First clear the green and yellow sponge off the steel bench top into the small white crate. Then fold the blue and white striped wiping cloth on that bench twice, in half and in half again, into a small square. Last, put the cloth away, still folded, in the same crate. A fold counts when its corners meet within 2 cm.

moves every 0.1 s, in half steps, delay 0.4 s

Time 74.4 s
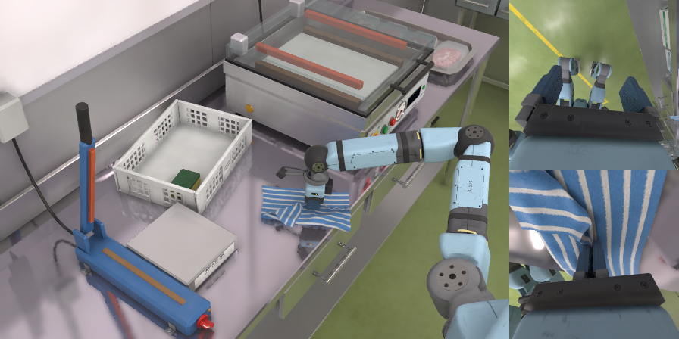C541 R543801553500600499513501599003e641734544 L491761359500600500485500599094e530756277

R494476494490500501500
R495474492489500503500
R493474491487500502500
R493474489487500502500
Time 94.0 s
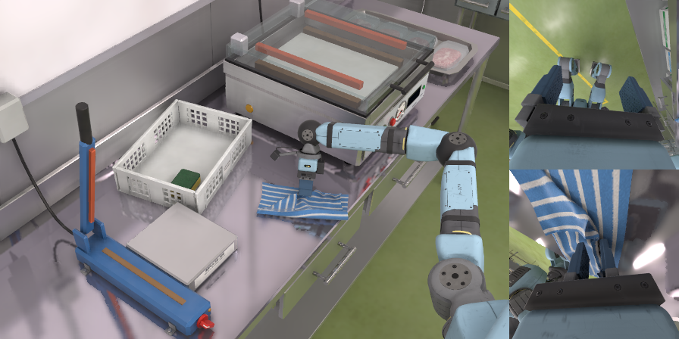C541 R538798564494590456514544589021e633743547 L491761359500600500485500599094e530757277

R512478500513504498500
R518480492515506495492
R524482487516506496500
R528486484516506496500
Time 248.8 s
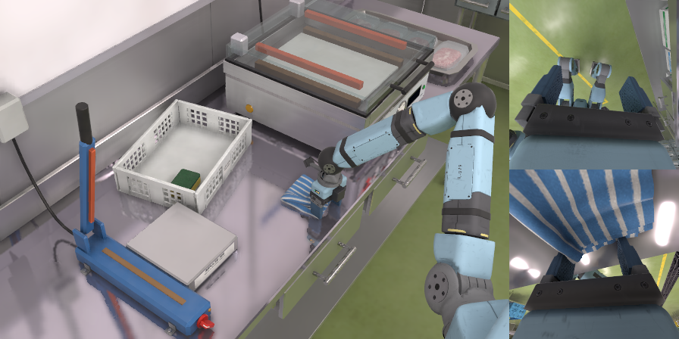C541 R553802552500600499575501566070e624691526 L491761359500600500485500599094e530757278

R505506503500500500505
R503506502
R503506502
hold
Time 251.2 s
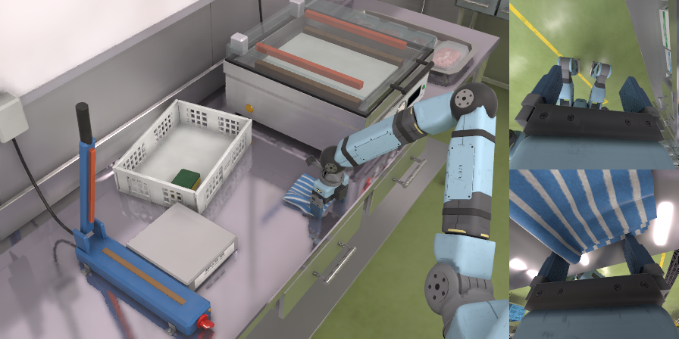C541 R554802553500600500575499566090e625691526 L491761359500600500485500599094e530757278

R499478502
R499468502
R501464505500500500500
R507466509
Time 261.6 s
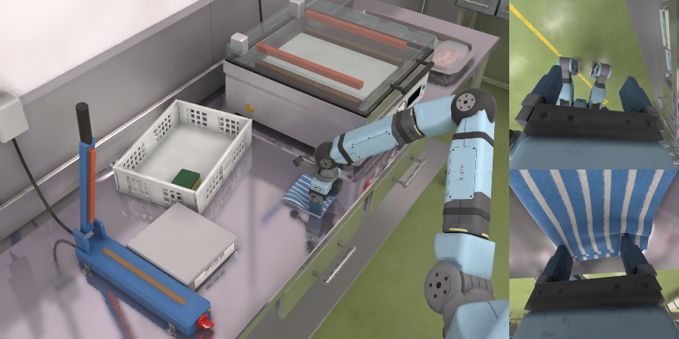C541 R551802557500600500553500585079e628697531 L491760359500600500485500599094e530757278

R525504494500502500500
R526504495500504500500
R527504493
R526504492498502499500
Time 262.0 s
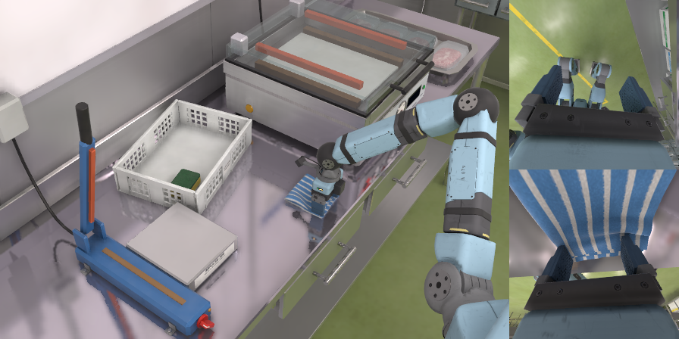C541 R553802557500600500553500585079e629697530 L491761359500600500485500599094e530757278

R525504494498504499500
R525504494
R527504493500502500500
R527504493500502500500
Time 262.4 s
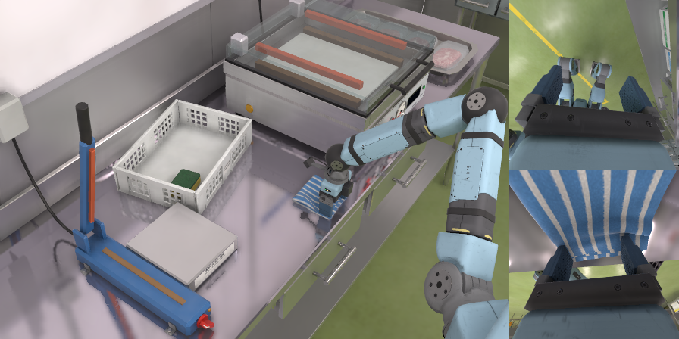C541 R559802555500600500555500584079e633695528 L491761359500600500485500599094e530757278

R526504495498504499500
R525502494
R522504494500502500500
R519504495500502500500
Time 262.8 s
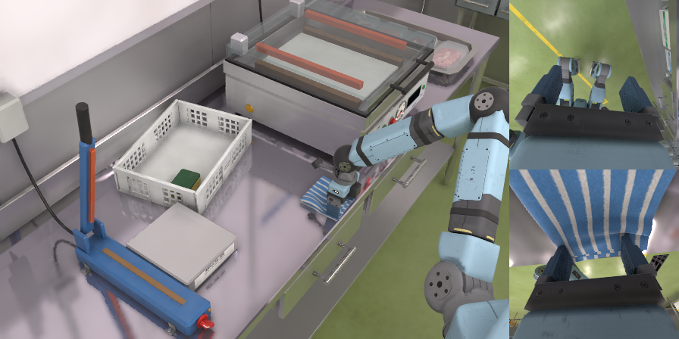C541 R564802554500600500556500583079e636693525 L491761359500600500485500599094e530757278

R512502496
hold
hold
hold
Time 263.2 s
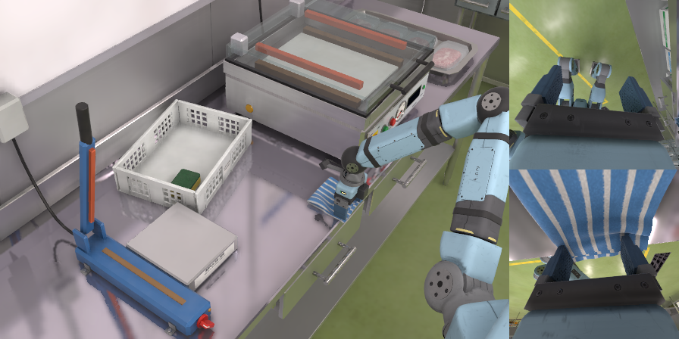C541 R569802553500600500558500582079e639691523 L491761359500600500485500599094e530757278

R502494501e497490501 L500492500e501488498
R502480501e497476501 L500476500e501474498
R500464500e500464500 L500462500e500462500
R500452500e504458498 L500452500e499456502
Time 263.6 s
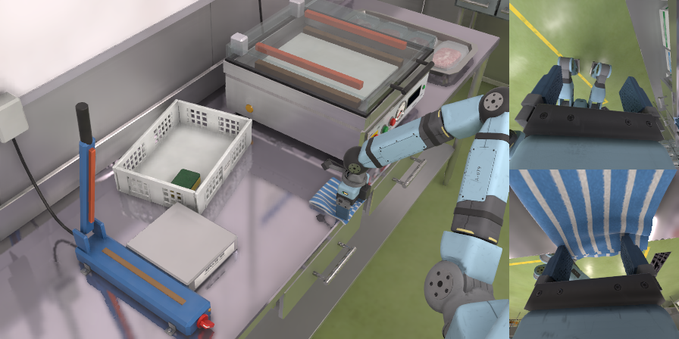C541 R570802552500600500558500581079e640691522 L491761359500600500485500599094e530757278

R500450500e505456496 L500450500e499454502
R500454500e504458498 L500454500e499456502
R500460500e500460500 L500462500e500460500
R500462500e499460502 L500464500e500462500
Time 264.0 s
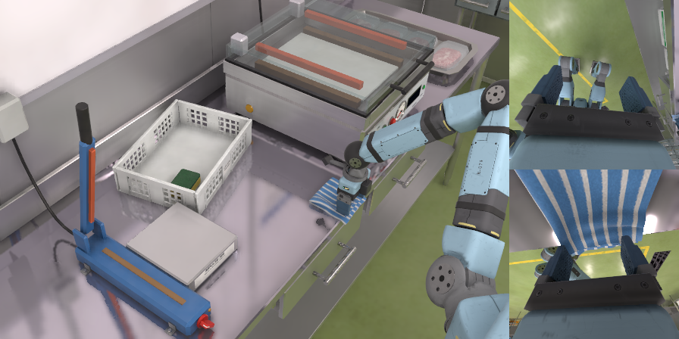C541 R570796552500600500558500581079e640686522 L491754359500600500485500599094e530751277

R500460500e500460500 L500458500e500458500
R500462500e499460502 L500460500e500460500
R500468500e495462504 L500468500e501464498
R498478499e494470506 L500478500e501472498
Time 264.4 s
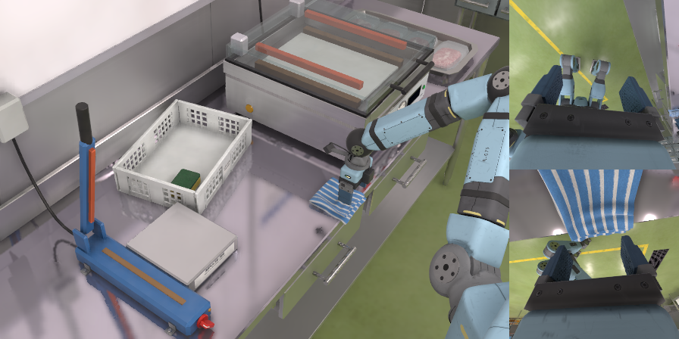C541 R570785552500600500558500581079e641677521 L491744359500600500485500599094e530742278

hold
hold
hold
hold
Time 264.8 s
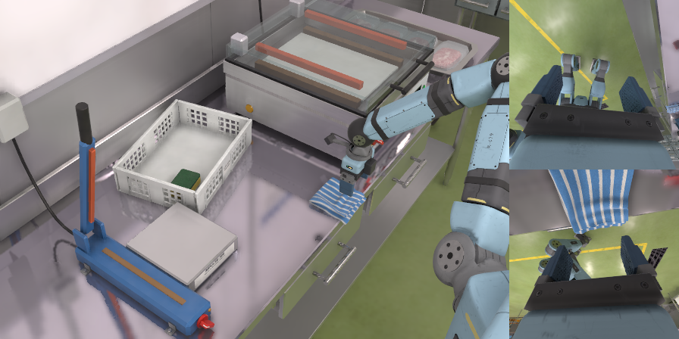C541 R570777552500600500558500581079e641668522 L491736359500600500485500599094e530733278

hold
hold
R500502500502502501500
R500508500502506504500
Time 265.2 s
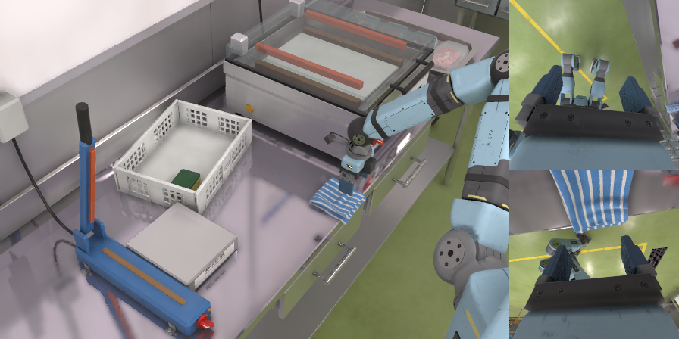C541 R570777552500600500558500581079e640666522 L491736359500600500485500599094e530731277

R498516499500510507500
R496522500500514512500e493500503
R496528500502518515500
R497532498503524518500e492498502
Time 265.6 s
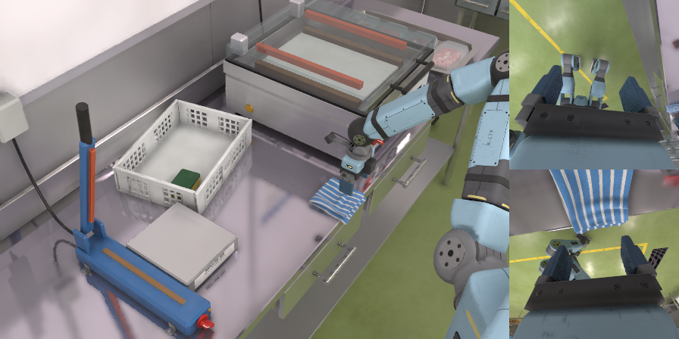C541 R570778552499600500559500580079e640666522 L491735359500600500485500599094e530731277

R496534495503528523500
R498536496501530526500e490498501
R500534496500534528500
R502532497500538531500
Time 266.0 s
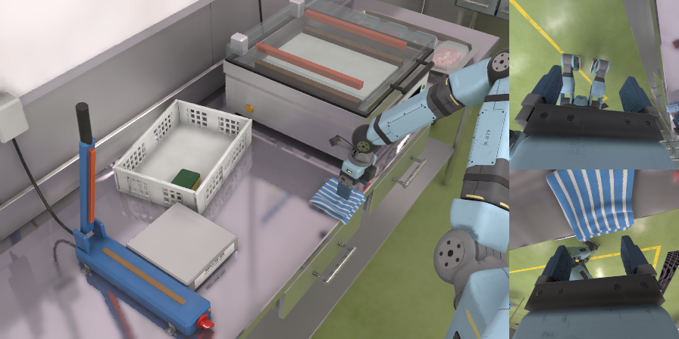C541 R569783552490599502569506572079e639666523 L491736359500600500485500599094e530731277

R505528496498540534500 L500500500
R508522495497540536500
R512516496496542537500e486498503
R516510496495542539500
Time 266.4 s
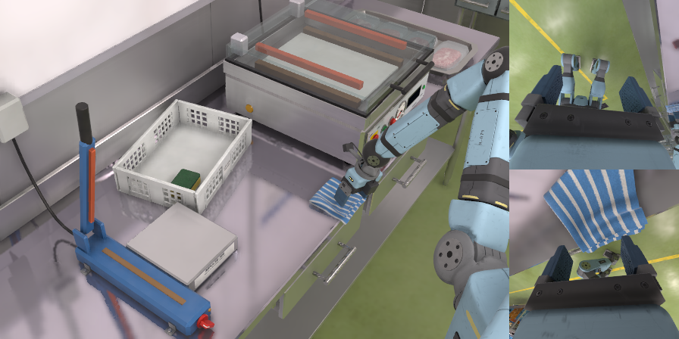C541 R569791551471595508582521553079e636666523 L491736359500600500485500599094e530731277

R521502496495542539500e486500503
R524494498495542539500e476496505
R524490498494538538500e481498505
R527486498495534536500e486502503
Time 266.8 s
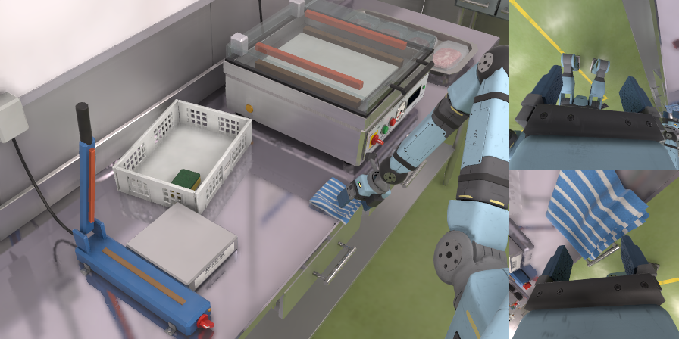C541 R571796550449584519585546525079e634666524 L491736359500600500485500599094e530731277

R530480497496532537500e489502503
R529476499497530536500e489500503
R529478499496526530500e488500504
R526478499498522527500e491500504
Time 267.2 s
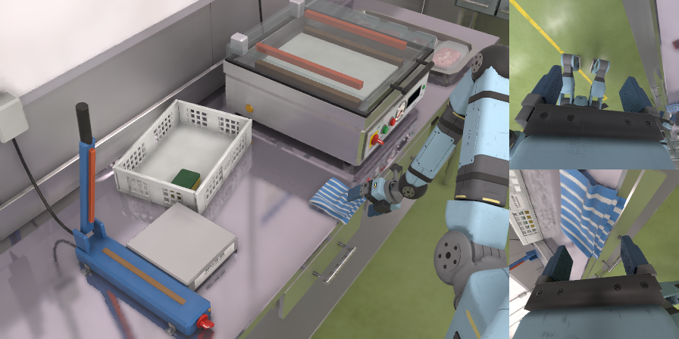C541 R577794550434568533571570497079e631666525 L491736359500600500485500599094e530731277

R523478497499518525500e493502503
R520482498498514520500e495502501
R514486499499510513500e496500502
R510492499499506509500
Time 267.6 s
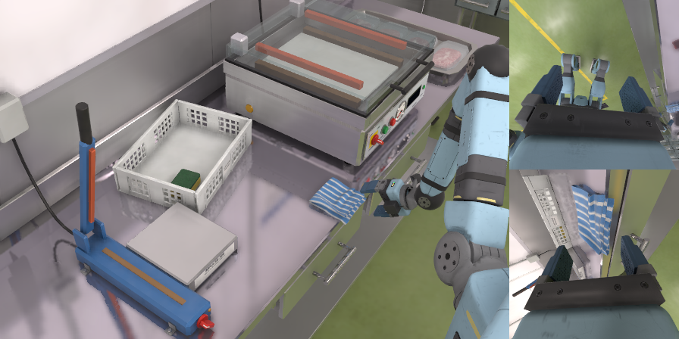C541 R583789549428551547549585481079e628666526 L491735359500600500485500599094e530731277

hold
R500498500
hold
R500500500
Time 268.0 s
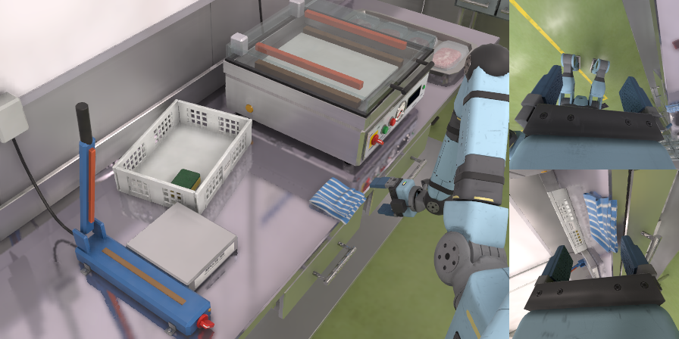C541 R587785549427542553534591476079e627666526 L491735359500600500485500599094e530731277

hold
R499504502
R496512502502502501500
R492522505
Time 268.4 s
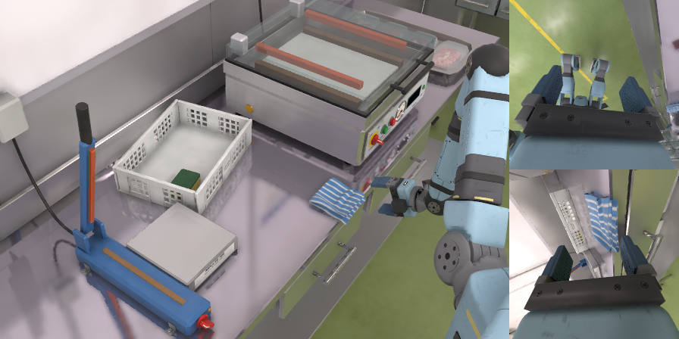C541 R587785549426541554533591476079e628666526 L491736359500600500485500599094e530731277

R488530509
R484534511
R483534513
R480532514
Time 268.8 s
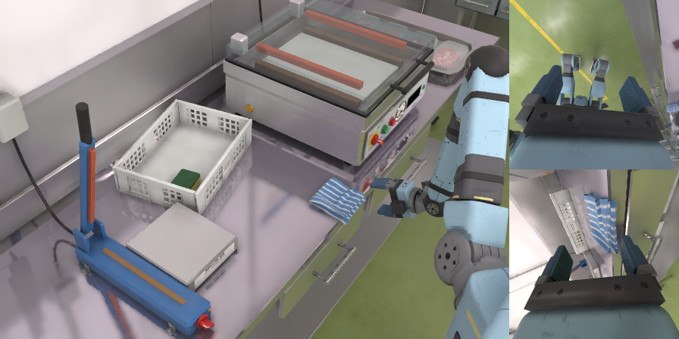C541 R587787549427540554533591476079e628667527 L491736359500600500485500599094e530731277

R479532516
R479530516
R478528517
R477528519
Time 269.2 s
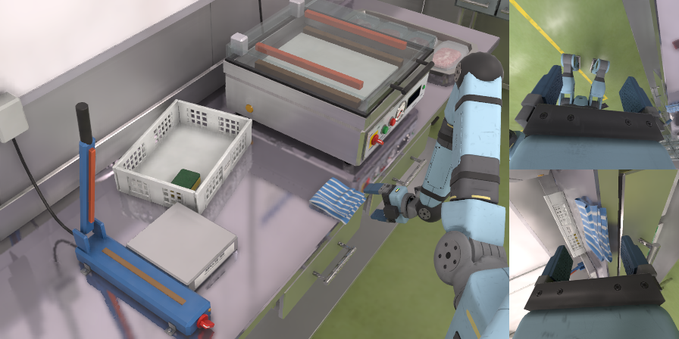C541 R583794552427540555533591476079e626675533 L491736359500600500485500599094e530731277

R478528517
R481526512
R488522509
R494514506
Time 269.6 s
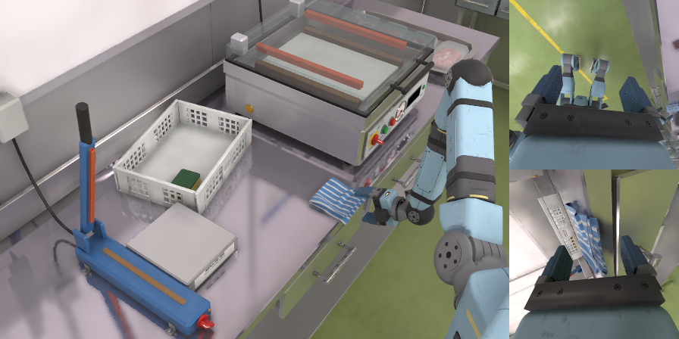C541 R578801556427540555533592476079e623682538 L491736359500600500485500599094e530731277

R497506501
hold
R500500500
hold
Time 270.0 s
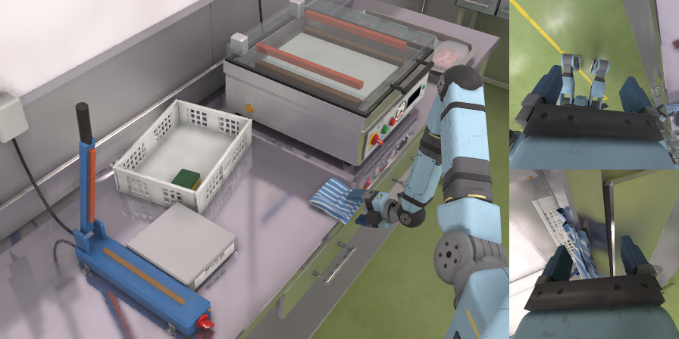C541 R575806558427540555533591476079e621688541 L491736359500600500485500599094e530731277

R500504500499500502500
R500510500501500503500
R499514502
R499514502502500501500
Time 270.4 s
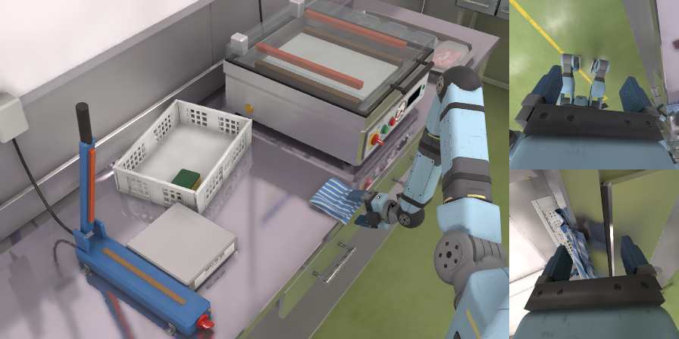C541 R574807558427540555533591476079e620689541 L491736359500600500485500599094e530731277

R500512500
hold
hold
hold
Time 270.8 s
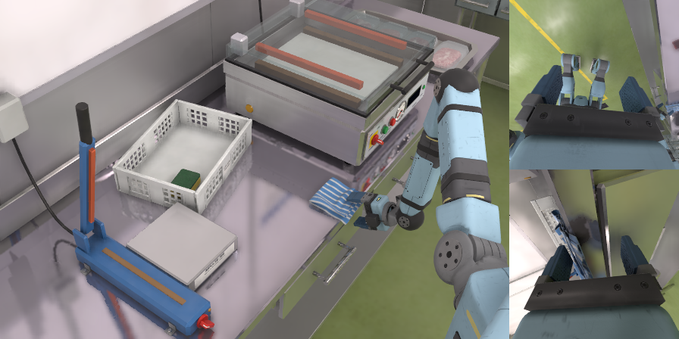C541 R574809559426539555531592477079e620691542 L491736359500600500485500599094e530731277

hold
R500502500
hold
hold
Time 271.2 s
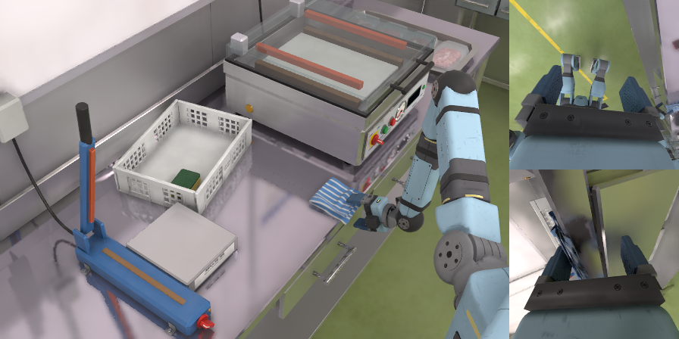C541 R574810559426539555531592477079e619693543 L491736359500600500485500599094e530731277

R500502500501500503500
R500502500502500504500
R500502500504500505500
R501504498505500508500
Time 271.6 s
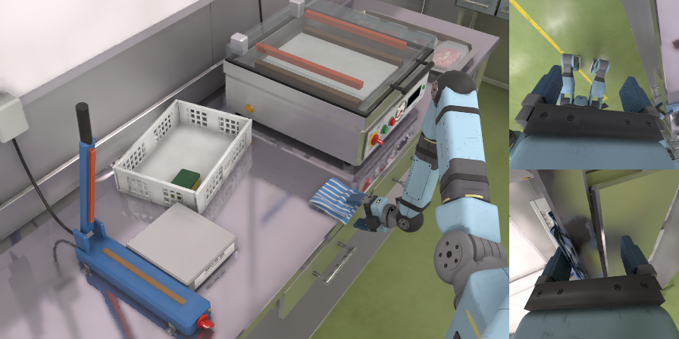C541 R574810559426539555531592477079e619693543 L491736359500600500485500599094e530731277

R504504498508500510500
R503502499508500510500
R501502498507500511500
R504504498507500511500
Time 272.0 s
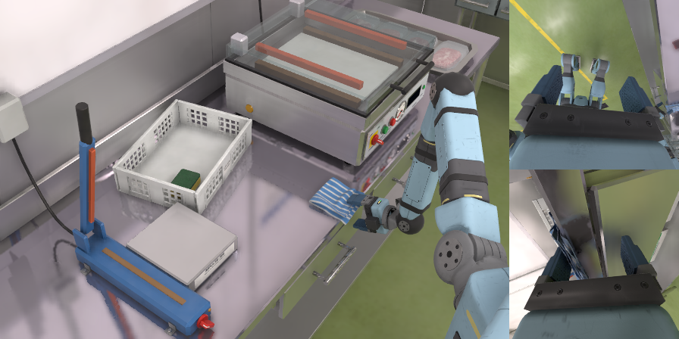C541 R574811558425535556528594479080e618695544 L491736359500600500485500599094e530731277

R502504497508500510500
R503502499508500510500
R503502499507500511500
R503502499507500509500
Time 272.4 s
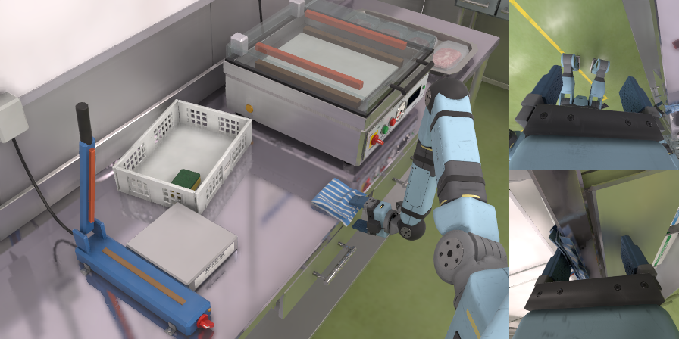C541 R575811558422524558519597485080e616701546 L491736359500600500485500599094e530731277

R501500498504500505500
hold
hold
hold
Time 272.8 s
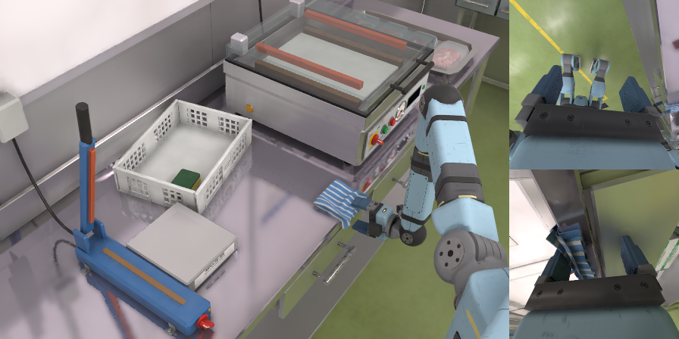C541 R576812558420516559512599491080e615705547 L491736359500600500485500599094e530731277

hold
hold
hold
hold
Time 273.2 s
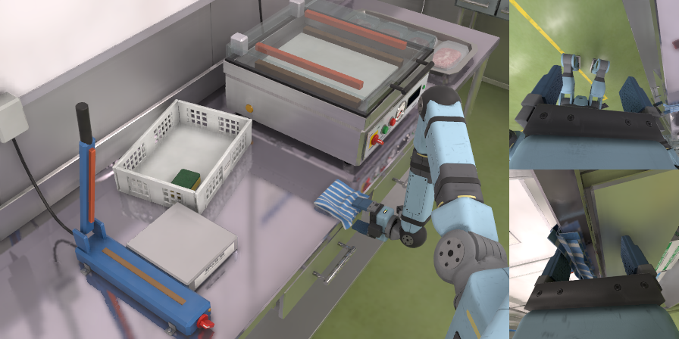C541 R576812557420514559511599492080e614707548 L491736359500600500485500599094e530731277

R500496500502500501490
R500492500502500504476
R500488500502500504500
R501486498502500504472
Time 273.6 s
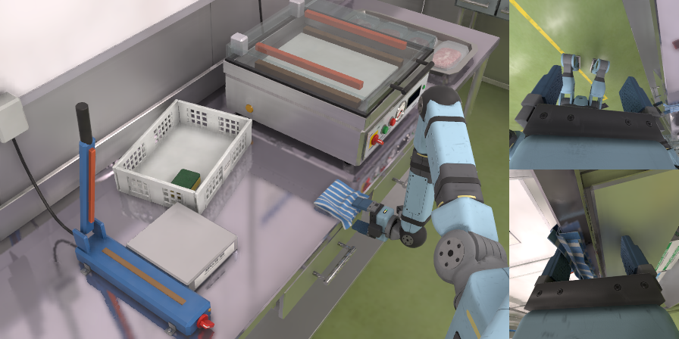C541 R576812557420514559511599492080e614707548 L491736359500600500485500599094e530731277

R503492499501500503500
R498494503501500503489
R499486502
R497484501500500500497
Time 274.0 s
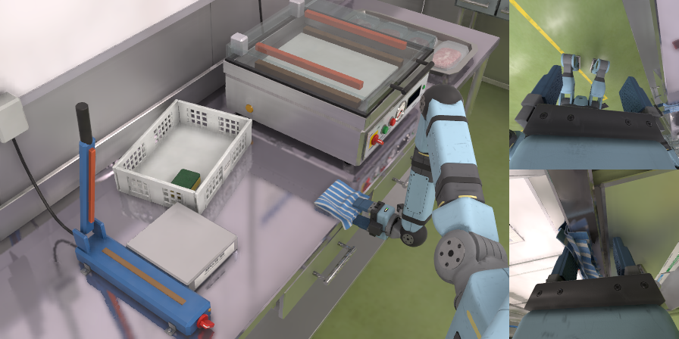C541 R576808557420510559508600494050e615706547 L491735359500600500485500599094e530731277

R500488500
R503492499
R505490496
R507488492
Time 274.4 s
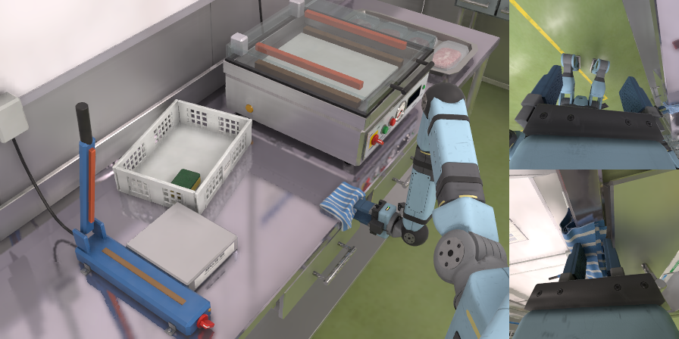C541 R576806557420508559506600495028e616704547 L491736359500600500485500599094e530731277

R509488493
R507488497
R504490498
R501490498
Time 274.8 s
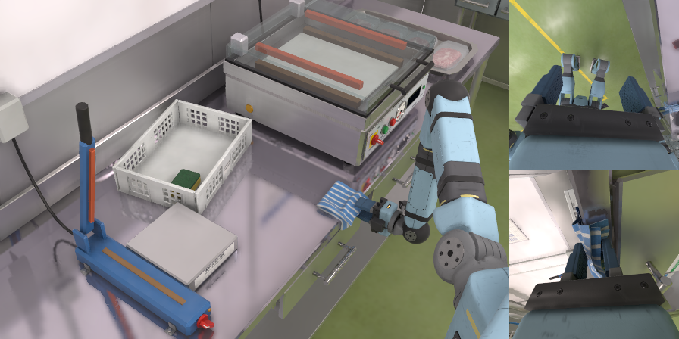C541 R577804557420509559507600494028e617701546 L491736359500600500485500599094e530731277

R499492502
R495494504
R492496505
R492498505
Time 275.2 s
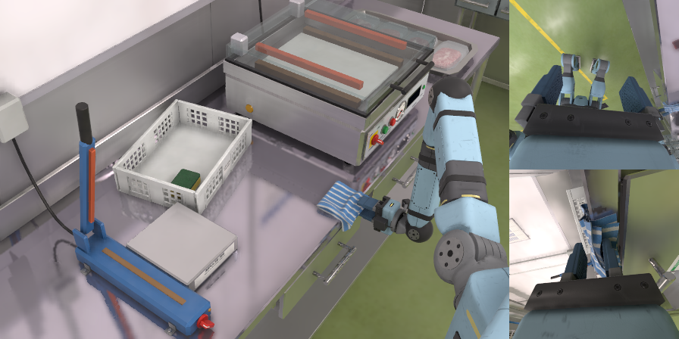C541 R578801556420509559507600494028e618699545 L491736359500600500485500599094e530731277

R492500505
R492500505
hold
hold
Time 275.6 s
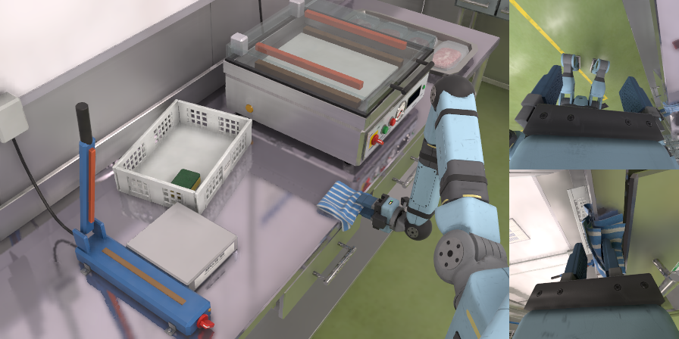C541 R577800557420509559507600495028e619697545 L491736359500600500485500599094e530731277

hold
R499508502491500488500
R499516502484500476500
R499514502481500473500
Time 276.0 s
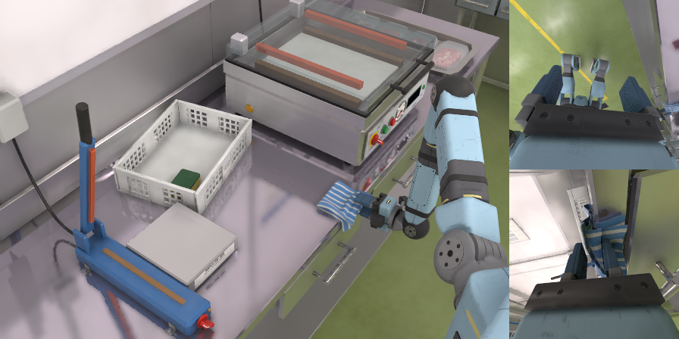C541 R576800557420509559507600495028e619697545 L491736359500600500485500599094e530731277

R497514501479500473505
R497510501479500473500
R497508501480500474509
R500506500489500484500
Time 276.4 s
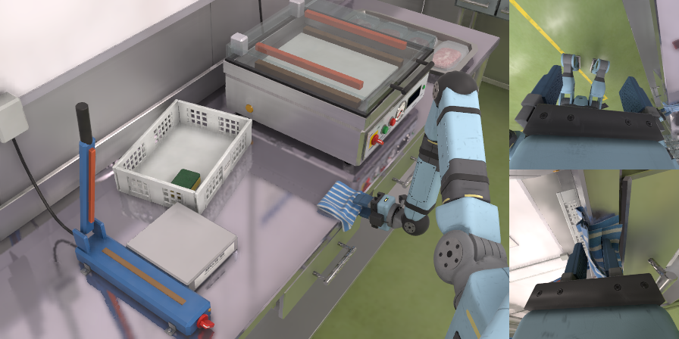C541 R575802558422522558518597487028e620694543 L491736359500600500485500599094e530731277

R500504500495500492508
R503508499
R504508498500500500509
R504508498
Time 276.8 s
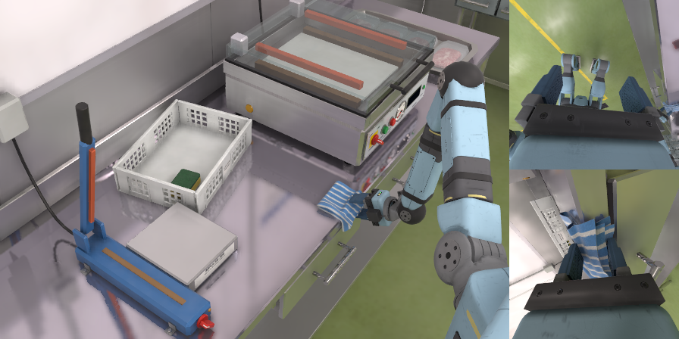C541 R575804558428545553536589473042e620685539 L491736359500600500485500599094e530731277

R504508498500500500507
R504508498
R504508498
R504508498
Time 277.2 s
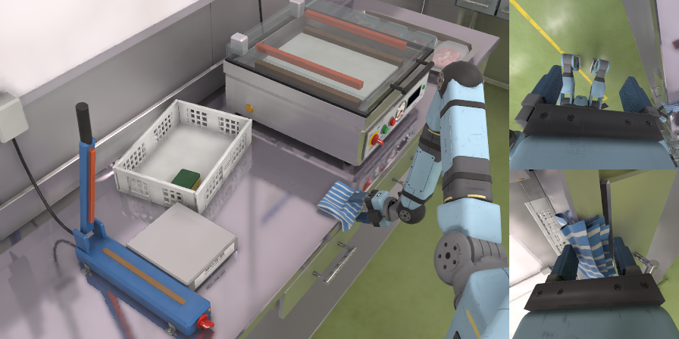C541 R575806557429547553538588472059e619685539 L491736359500600500485500599094e530731277

R503508499
hold
hold
hold
